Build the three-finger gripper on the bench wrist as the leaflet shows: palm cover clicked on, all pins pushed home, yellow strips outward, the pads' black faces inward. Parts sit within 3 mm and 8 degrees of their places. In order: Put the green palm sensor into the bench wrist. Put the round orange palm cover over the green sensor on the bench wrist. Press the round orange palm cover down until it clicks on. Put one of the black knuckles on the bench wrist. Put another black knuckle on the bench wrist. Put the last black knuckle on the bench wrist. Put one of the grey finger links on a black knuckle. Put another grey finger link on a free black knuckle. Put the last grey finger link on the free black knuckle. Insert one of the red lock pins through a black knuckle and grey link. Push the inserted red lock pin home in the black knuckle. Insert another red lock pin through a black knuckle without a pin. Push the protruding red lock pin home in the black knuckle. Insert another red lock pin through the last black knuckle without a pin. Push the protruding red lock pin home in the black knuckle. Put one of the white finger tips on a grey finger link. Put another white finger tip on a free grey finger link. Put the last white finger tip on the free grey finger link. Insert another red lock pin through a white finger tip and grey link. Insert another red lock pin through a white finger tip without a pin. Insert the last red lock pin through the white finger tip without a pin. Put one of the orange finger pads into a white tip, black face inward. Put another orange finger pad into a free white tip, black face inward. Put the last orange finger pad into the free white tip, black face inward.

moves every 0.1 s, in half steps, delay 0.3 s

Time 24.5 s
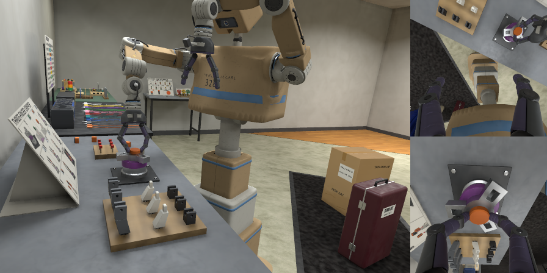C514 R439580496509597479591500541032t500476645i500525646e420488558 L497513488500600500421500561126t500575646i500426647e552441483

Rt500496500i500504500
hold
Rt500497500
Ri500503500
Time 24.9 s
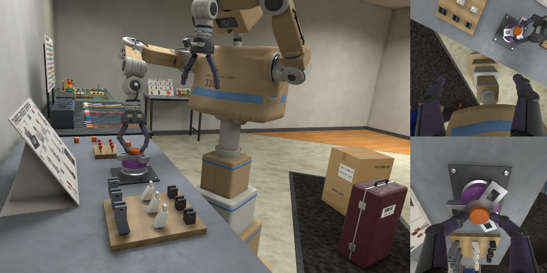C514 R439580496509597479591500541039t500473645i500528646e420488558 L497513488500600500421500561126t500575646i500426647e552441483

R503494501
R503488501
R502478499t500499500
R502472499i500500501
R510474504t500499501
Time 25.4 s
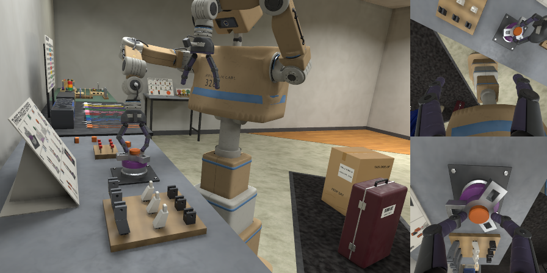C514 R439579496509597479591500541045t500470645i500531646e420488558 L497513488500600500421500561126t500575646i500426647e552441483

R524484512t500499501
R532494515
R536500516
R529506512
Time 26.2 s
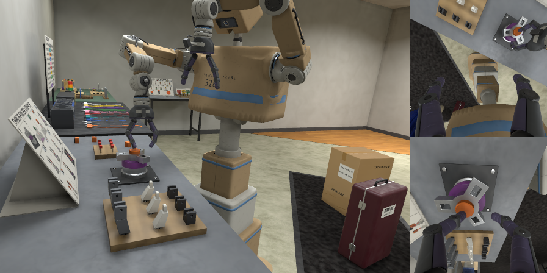C514 R447576499509597479591500540047t500468646i500532647e420485559 L497513488500600500421500561126t500575646i500426647e552441483

hold
R503502503t500498501
R503494501
R503486501
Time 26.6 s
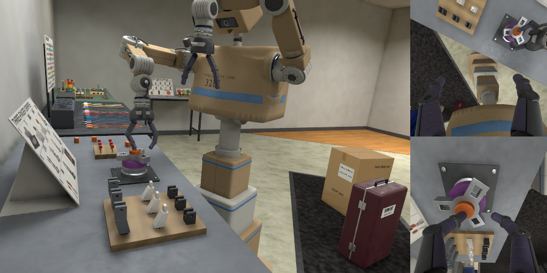C514 R447577499509597478591501540046t500469645i500532647e420486558 L497513488500600500421500561126t500575646i500426647e552441483

R503478503
R503480503
Rt500501500
R503496501
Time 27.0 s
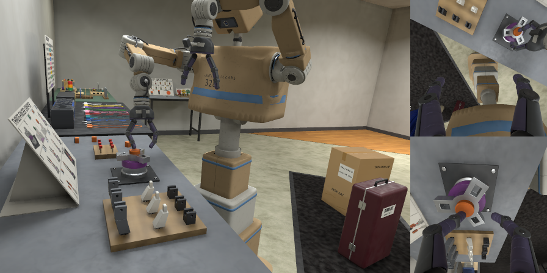C514 R447575499509597479591500541048t500467646i500532647e420486558 L497513488500600500421500561126t500575646i500426647e552441483

hold
hold
R503492501 L503494501
R503480501e499496498 L503484501e496488500
R503466501e497494499 L505470502e496474500
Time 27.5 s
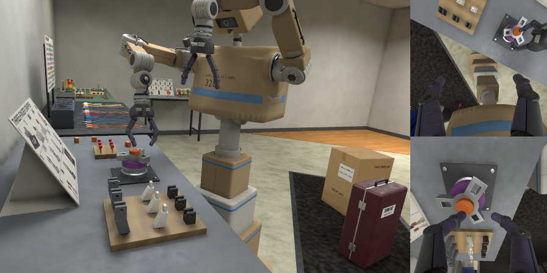C514 R447574499509597479591500541047t500468646i500532647e420484559 L497513488500600500421500561126t500575646i500426647e552441483

R503456501e498488501 L505456502e496464501
R503446501e498480501 L503446501e497458508
R501446502e500474500 L503448501e494458507
R501454502e501474497 L503454503e494462502
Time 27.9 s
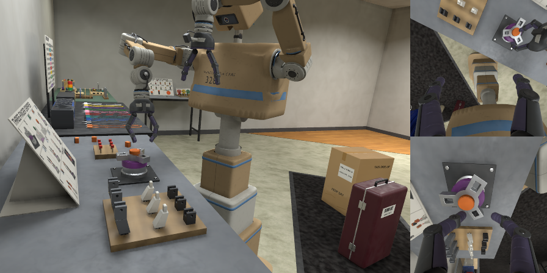C514 R447569499509597479591500541047t500468646i500532647e420483559 L497509488500600500421500561126t500575646i500426647e552438483

R503462501e503476497 L503460503e496464500
R504458500e503476497 L504460500e496462500
R503456501e501474497 L504458500e496462500
R503458501e501474497 L504458500e496462500
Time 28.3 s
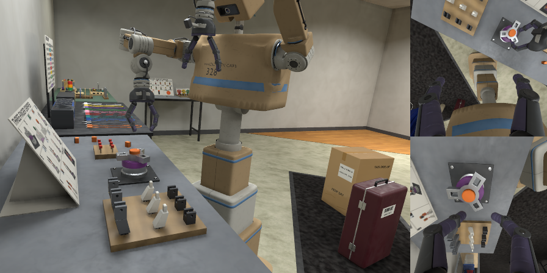C514 R446558499509597479591500541047t500468646i500532647e419478560 L497498488500600500421500561126t500575646i500426647e552429484

R503458503e503478497 L503460501e496464500
R503464503e503482497 L503466501e494466496
R503478501e503492497 L503478503e494478491
Re503504497
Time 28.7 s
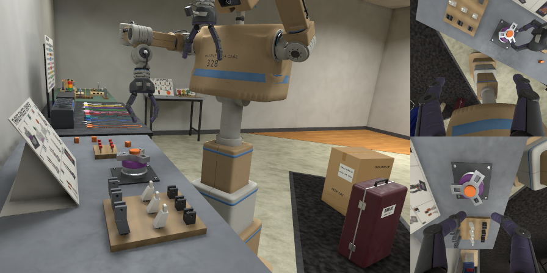C514 R447549499510597479591500541047t500468646i500532647e419472560 L497489488500600500421500561126t500575646i500426647e552420484

hold
hold
hold
hold
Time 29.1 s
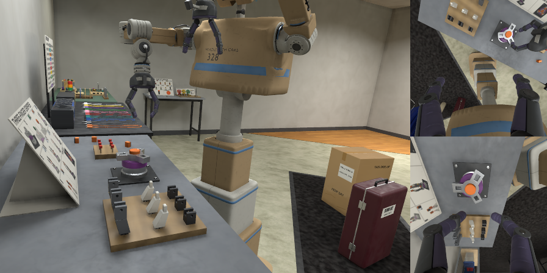C514 R447546499510597479591500541047t500468646i500532647e419470560 L497486488500600500421500561126t500575646i500426647e552414483

B501500498
L504498500 B502501490
B504503478
B507504466
B510504455
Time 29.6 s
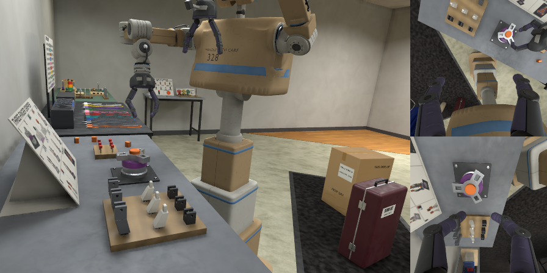C514 R446546499509597479591500540047t500468646i500532647e419470560 L496486488500600500421500561126t500575646i500426647e552415483

B511505445
B513506436
B515506431
B515507427
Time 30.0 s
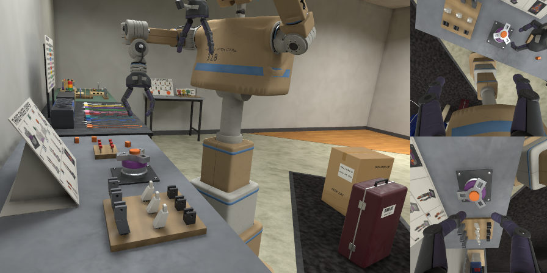C514 R440546505507597478595500531047t500468646i500532647e418470568 L489486489500600500427500568126t500575646i500426647e543415478

B515507425
B516507425
B516507425
B514506430
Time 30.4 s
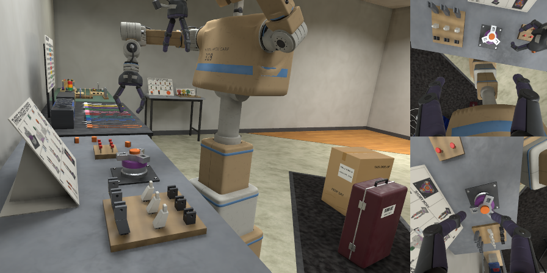C514 R428546520503597477599500511047t500468646i500532647e420470586 L472486494500600500443500582126t500575646i500426647e523415472

B513506436
B512505444
B510504454
B507504465
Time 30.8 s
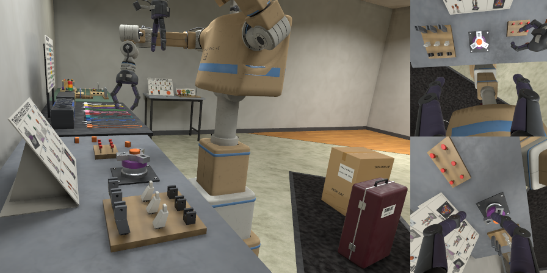C514 R419546538498597477599500489047t500468646i500532647e426470605 L456486503500600500462500593126t500575646i500426647e501415471

B505503476
B503501487
hold
hold
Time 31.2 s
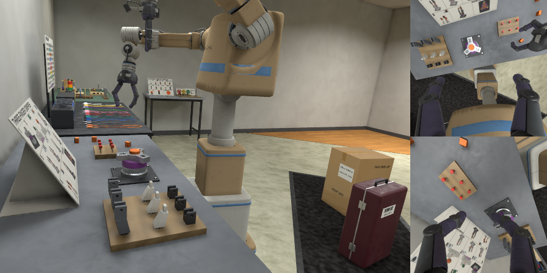C514 R415546551494597478597500475047t500468646i500532647e432470616 L447486511500600500476500597126t500575646i500426647e487415472

hold
hold
L507512491t500492500i500509500
L513530480t500488500i500512500e499504470
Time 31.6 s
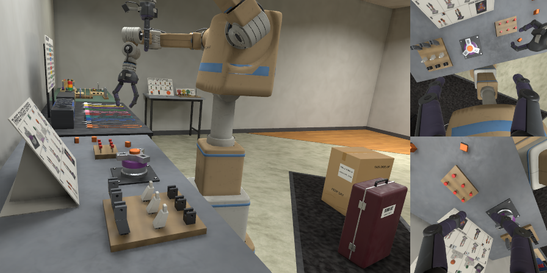C514 R414546553494597478596500472047t500468646i500532647e433470618 L445486512500600500478500598126t500575646i500426647e485415473

L524558463500498500500t500489500i500511500e501506448
L533580448500496500500t500492500i500511500e493522428
L538590438501496502500t500494500i500511500e485542420
L540596433503494501500t500495500i500511500e485550420
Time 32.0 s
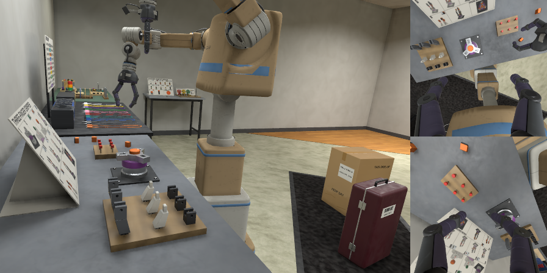C514 R414546553494597478596500472047t500468646i500532647e432470617 L446489510500600500478500598116t500567646i500434647e484415469

L542596432502494499500t500494500i500511500
L542592432500494500500t500493500i500511500
L542592432500494500500t500492500i500511500
L544592431500494500500t500492500i500511500
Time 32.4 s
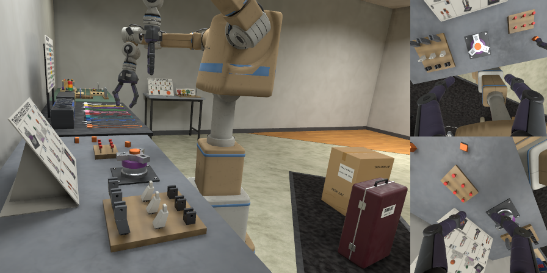C514 R414546553494597478596500472047t500468646i500532647e432470617 L453509497499600500475500597094t500557646i500447647e482422453

L544594433498494501500t500492500i500512500
L543596434498494501500t500492500i500505500
L541594436500494500500t500492500i500505500
L543596436500494500500t500490500i500504500
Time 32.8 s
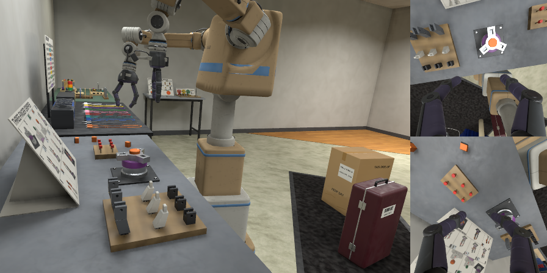C514 R415546553494597478596500472047t500468646i500532647e432470618 L462530482500600501470499596072t500548646i500460647e482435438

L541596436499494503500t500498499i500506499e538596438
L540596437499492503500t500488498i500521495e548600442
L538600440499492503500t500496499i500505499e557594449
L538604440498494501500t500487498i500513497e564590455
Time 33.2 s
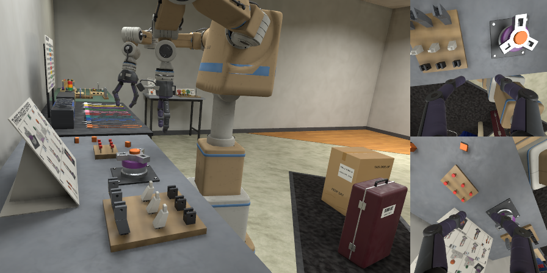C514 R414546553494597478596500472047t500468646i500532647e432470618 L471552468501600501466499594054t500538646i500467647e485452425

L533594448500494500500t500501501i500489502e554568472
L528588457501494502500i500490502e545558484
L516574474499496503500e528554495
L508560488
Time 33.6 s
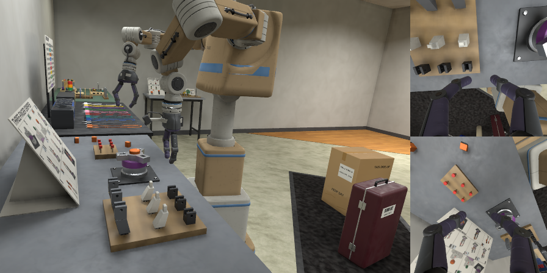C514 R415546552494597478596500472047t500468646i500532647e432470618 L479575454500600500461500592033t500529645i500480645e497473414

L502542499
L501526502
L501512504
hold
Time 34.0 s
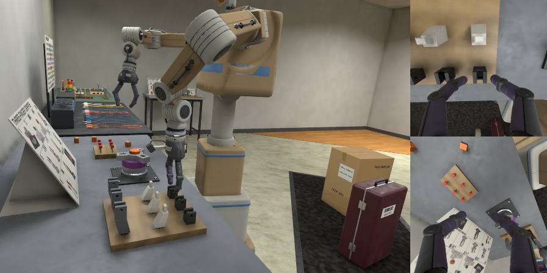C514 R415546552494597478596500472047t500468646i500532647e432470618 L483592447501600500458500591044t500531646i500470647e503484412

hold
hold
hold
hold
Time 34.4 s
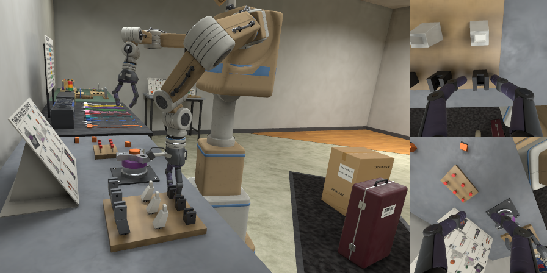C514 R415546552494597478596500472047t500468646i500532647e432470617 L483596447500600500458500591045t500531646i500470647e503487413

L500494504
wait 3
L500498504t500490500i500510500
Lt500488500i500512500
L499496503t500488500i500512500
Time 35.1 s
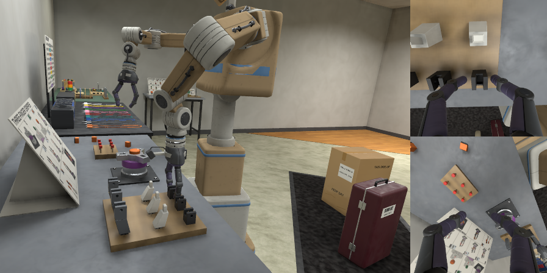C514 R415546552494597478596500472047t500468646i500532647e432470617 L483596447500600500458500591045t500531646i500470647e503487413

Lt500496499i500506499
Lt500488495i500519492
Lt500478489i500533483
Lt500472486i500539477
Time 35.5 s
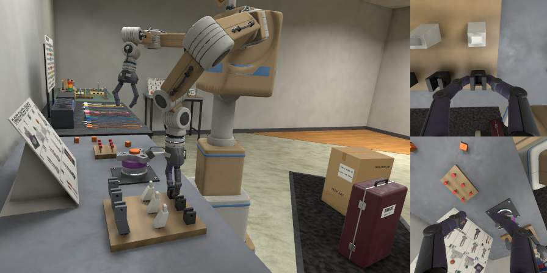C514 R415546552494597478596500472047t500468646i500532647e432470617 L482596447500600500458500591025t500520647i500479647e502487413

Li500539477
L503484501t500472486i500540477
L501468502
L495456504
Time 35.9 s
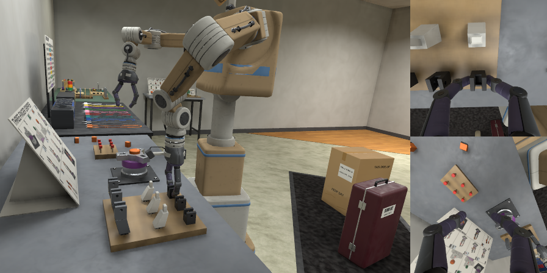C514 R415546552494597478596500472047t500468646i500532647e432470617 L482596447500600500458500591021t500519645i500481646e502487413

L487450510
L459444523
L431442538
L415440551
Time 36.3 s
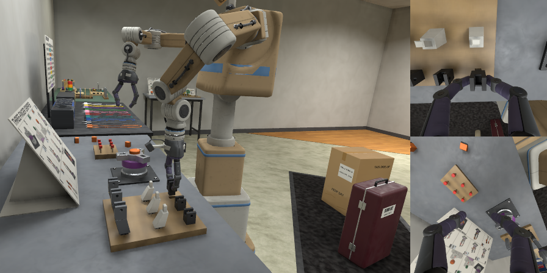C514 R415546552494597478596500472047t500468646i500532647e432470617 L481589448499600500458499591021t500519645i500481646e503484412

L414442560501500497500
L417446567
L419448573
L423454578e430474577
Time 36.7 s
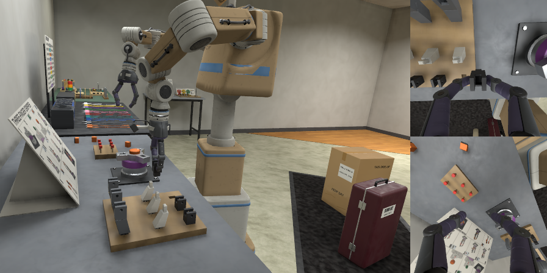C514 R414546552494597478596500472047t500468646i500532647e432470617 L466577456500600501458499591021t500519645i500481646e493478417

L423462582500502500500e433478587
L422476585e441492594
L427492581499500503500e450504597
L438512566e463512590
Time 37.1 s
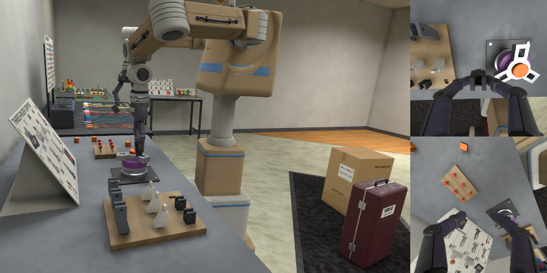C514 R415546553494597478596500472047t500468646i500532647e432470617 L448567472501600501458499591021t500519645i500481646e477472432

L453526549
L474528526
L490524508500500504500
L500514500
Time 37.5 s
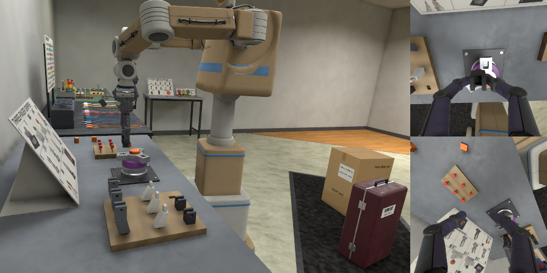C514 R414546553494597478596500472047t500468646i500532647e432470617 L432567489501600501459500591021t500519645i500481646e466472452

L501502497499500503500
hold
hold
hold
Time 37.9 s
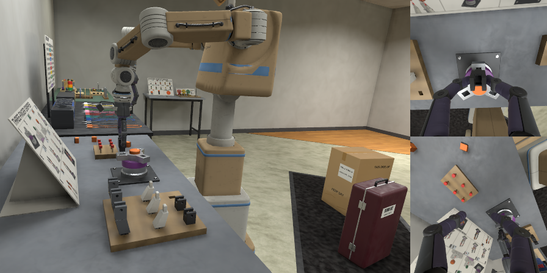C514 R415546553494597478596500472047t500468646i500532647e432470618 L430572491499600500459499591021t500519645i500481646e465476459

hold
L506498498
L507498497
hold
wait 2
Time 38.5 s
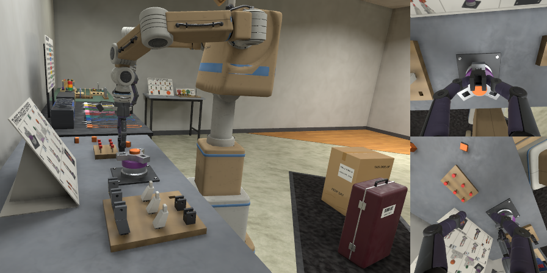C514 R414546553494597478596500472047t500468646i500532647e432470618 L430572491499600500459500591021t500519645i500481646e465476458

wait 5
L503504503499500498500
L502510506497500499500
L503510503497500499500
L505508502
